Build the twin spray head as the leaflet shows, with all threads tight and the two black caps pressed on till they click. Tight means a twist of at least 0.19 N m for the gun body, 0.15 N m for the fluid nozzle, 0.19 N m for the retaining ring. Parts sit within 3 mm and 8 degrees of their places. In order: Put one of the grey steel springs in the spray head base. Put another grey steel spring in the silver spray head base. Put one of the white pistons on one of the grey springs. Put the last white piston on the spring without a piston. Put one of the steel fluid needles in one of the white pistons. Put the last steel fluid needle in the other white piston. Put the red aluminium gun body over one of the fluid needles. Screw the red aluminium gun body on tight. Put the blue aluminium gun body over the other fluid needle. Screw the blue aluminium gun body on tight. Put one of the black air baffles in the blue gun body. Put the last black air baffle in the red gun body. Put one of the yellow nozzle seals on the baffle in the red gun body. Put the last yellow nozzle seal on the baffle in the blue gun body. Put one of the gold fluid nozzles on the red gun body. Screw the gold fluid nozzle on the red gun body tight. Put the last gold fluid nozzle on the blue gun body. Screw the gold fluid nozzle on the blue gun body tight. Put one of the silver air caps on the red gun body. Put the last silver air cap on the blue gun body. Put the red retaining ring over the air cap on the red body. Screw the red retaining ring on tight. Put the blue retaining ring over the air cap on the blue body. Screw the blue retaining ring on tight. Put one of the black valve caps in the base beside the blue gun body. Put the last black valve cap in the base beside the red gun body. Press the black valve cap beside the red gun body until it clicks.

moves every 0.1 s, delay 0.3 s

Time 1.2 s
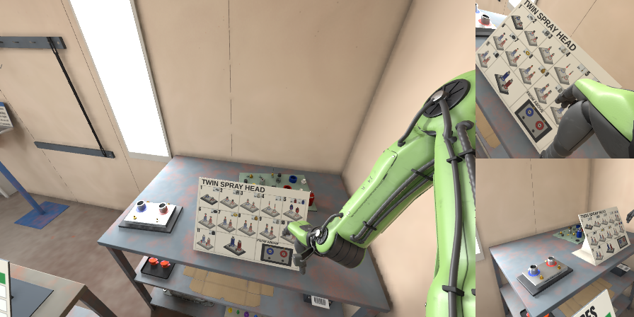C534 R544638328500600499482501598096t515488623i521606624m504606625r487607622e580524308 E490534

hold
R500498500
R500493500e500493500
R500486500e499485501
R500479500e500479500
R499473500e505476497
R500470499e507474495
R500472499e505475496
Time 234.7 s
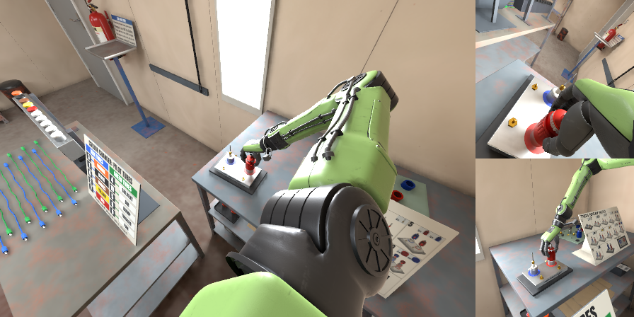C550 R515663380500600499421501561036t514520624i524571626m506572625r490542559e570558338 E448550

R501502499500515500500
R501501499500515500500
R501500499500516500500
R501500499499516500500t505520496r500501500
R501501499499516500500
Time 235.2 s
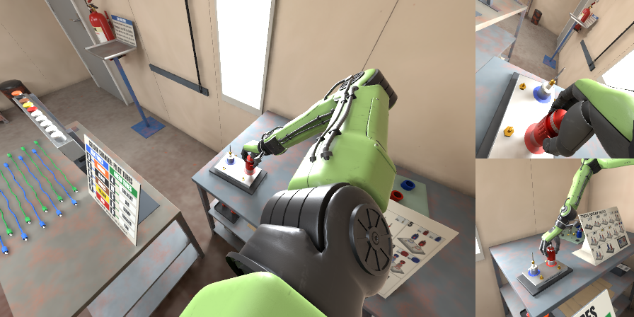C550 R515663380500600499440500580036t514520624i524571625m506572625r490542556e569557339 E448550

R500501499500512499500
R500501499500506499500
Rt502510498i499495499m500495499
Rt501500500i500499500m500499500
Rt500498500i500501500m500501500
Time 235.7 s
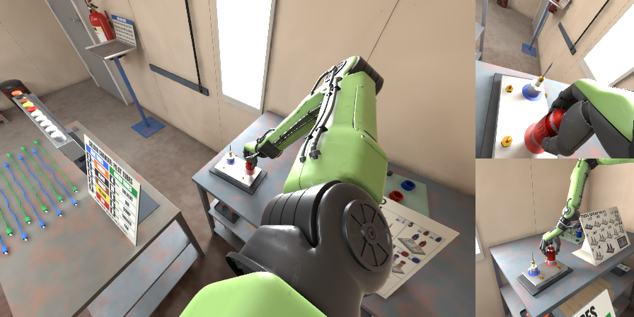C550 R516663380499600499463500593036t515520624i524571626m506572625r490543556e561552343 E448550

Rt500497500i500503500m500503500
Rt500497500i500504500m500504500
Rt500493500i500509500m500508500r500499502
Rt500495500r500498506
Ri499505500r500497507
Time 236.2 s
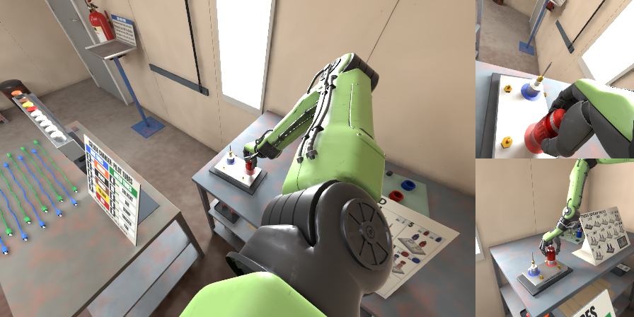C550 R516663380500600499464501593041t515518624i524573626m506574626r490543556e559551344 E448550

Rr500498506
Rr500499504
R500499500500496500500
R500499500500489500500
R500500500500484500500r500500501
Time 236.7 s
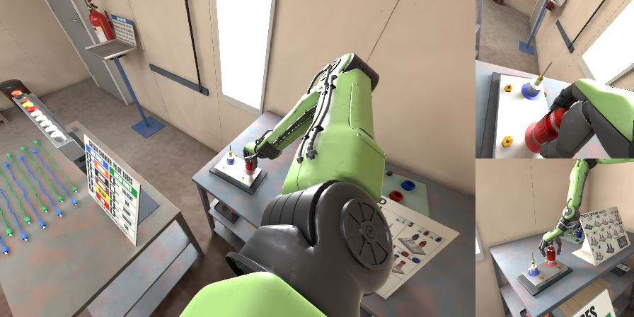C550 R516664380500600499464501593055t515512624i524582626m506582626r490540563e559552344 E448550

R500501500500482501500
R500501500500482501500
R499501500500482500500
R499500500500481500500
R500500500500482500500
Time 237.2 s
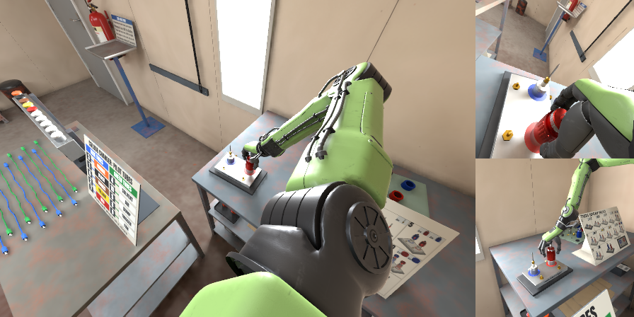C550 R516664380500600499447501585055t515512624i523582626m506582626r490540566e567555340 E448550

R501499500500482500500
R500497500500482500500
R499496500500486501500
R499498500500493500500
R500499500500498500500
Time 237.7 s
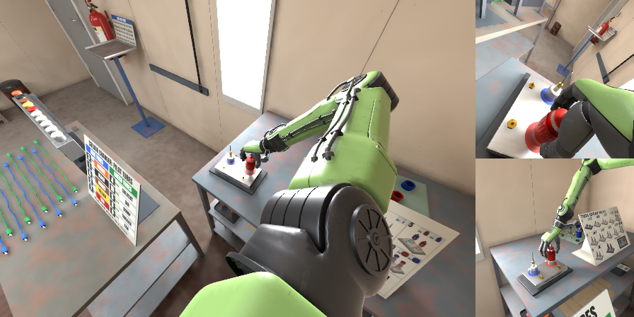C550 R516664380500600499422501563055t515512624i523582626m506582626r490540566e570558338 E448550

hold
R500500500
Rt500505500i500496500m501495500
hold
Rt500505500i500495500m500495500
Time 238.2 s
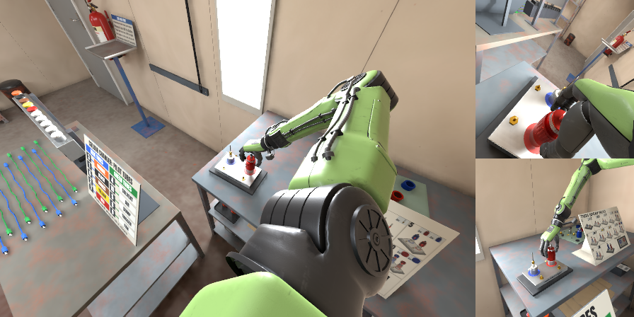C550 R516663380500600499414501552055t515512624i523582626m506582626r490540566e570557338 E448550

Rt500504500i500495500m500494500
Rt500504500i500494500m500494500
Ri500494500m500494500
Rt500499500i500494500m500499500
Rt500504500i500497499m500497499
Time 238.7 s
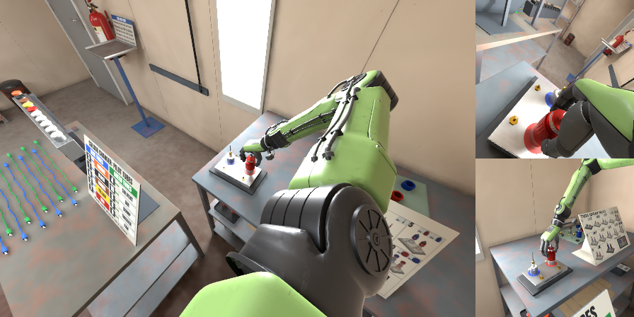C550 R516663380500600499415501552043t515517624i523577626m506575626r490540566e570557338 E448550

Rt501512498i499495498m500494497r500501498
Rt501518497i499493498m500492497r500500497
hold
Ri499491499m499491498r500500497
R500500500500503500500t501516497r500500497
R500502500500509500500t502517496
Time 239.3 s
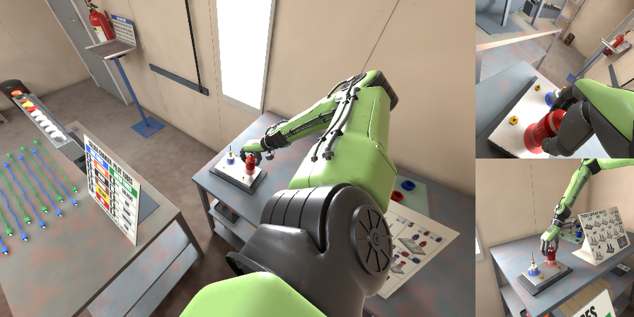C550 R516663380500600499415501552037t515520624i524572625m507572625r490540564e570557338 E448550

R500503500500514500500i499491498m500491497r500501497
R500503500500516500500t502519496i499491498m500490497
R500503500500516500500r500501497
R500503499500515500500m500491498
R501502499500515500500r500501498
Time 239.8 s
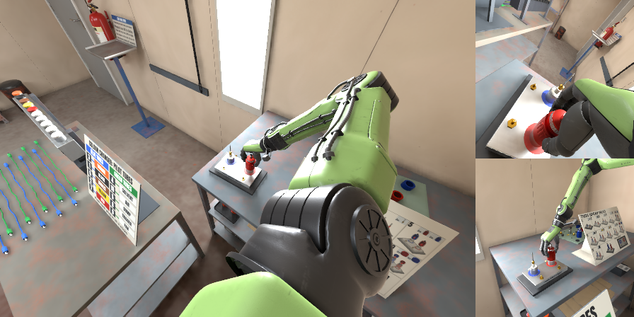C550 R515663380500600499422500563037t515519624i523572626m506571625r490541559e570558338 E448550

R501502499500516500500
R501501499500516500500
R501501500499516499500
R501501500499515499500
R501501499500515500500t504519496i499491498r500501499
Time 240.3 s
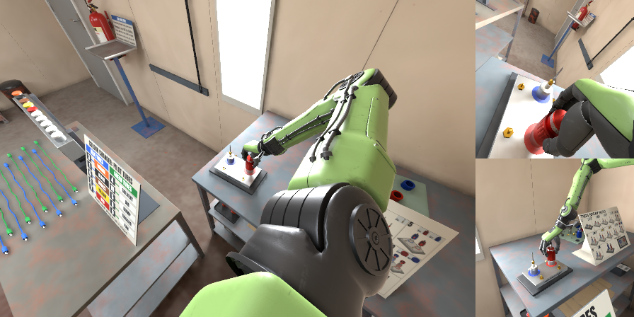C550 R515663380499600500443500582037t514519624i523571625m506572625r490542556e569557339 E448550

R500501499500513500500
hold
Rt501510498i499495499m500495498
Rt499500500i500500501m500500501r500499501
Rt500499500i500502500m500502500
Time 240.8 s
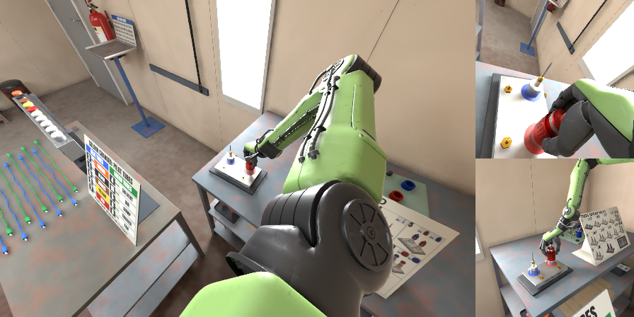C550 R516663380499600499463500593037t515519624i524571625m506571625r490543556e561552343 E448550

Rt500498500i500503500m500503500
Rt500497500i500503499m500504499
Rt500492500i500508500m500509500r500499502
Rt501495500m500507500r500499505
Rr500499505
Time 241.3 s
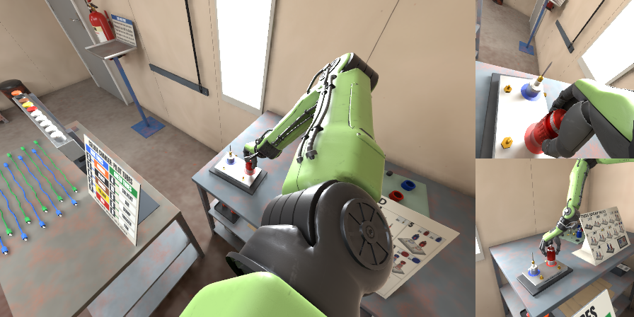C550 R516663380500600499465501594042t514517624i524574626m506574626r490542556e559551344 E448550

R500500500r500499506
Rr500499505
R500499500500496500500
R500499500500489500500
R501500499500484500500
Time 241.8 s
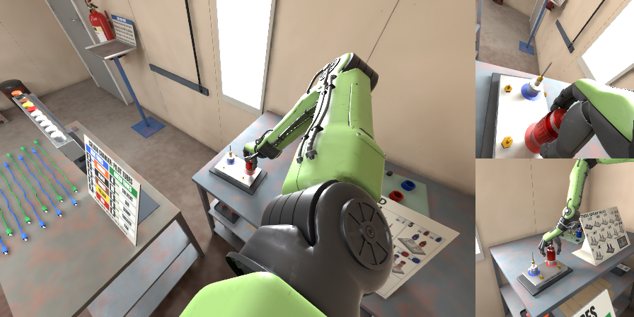C550 R516664380500600499465501594055t515512624i524582626m506582625r490541562e559551344 E448550

R501501499500482500500
R500501500500481501500
R499501500500481501500
R499501500500482500500
R500499500500482500500
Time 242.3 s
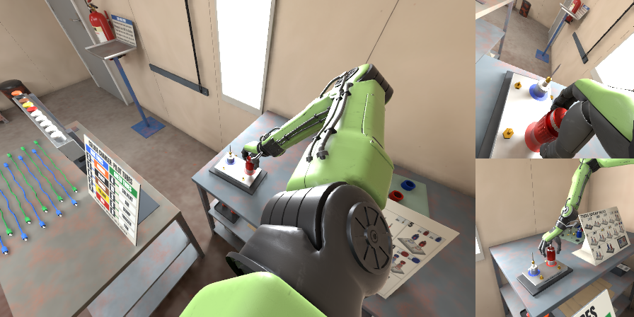C550 R516664380500600499444501583055t515511624i524582626m506582625r490540566e567555340 E448550

R500498500500482500500
R500497500500482500500
R500497500500486500500
R500498500500493500500
hold
